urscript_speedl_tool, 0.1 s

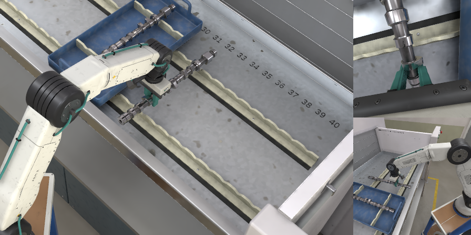R 53 1570 1183, -1 100 -2, -73 1 68, 24. Camera 1632, 7 81 58, 100 -9 0

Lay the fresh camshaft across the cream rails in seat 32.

speedl(in_tool([0.005, -0.011, 0.071, 0.00, 0.00, 0.00]), a=5)
rq_move(255)
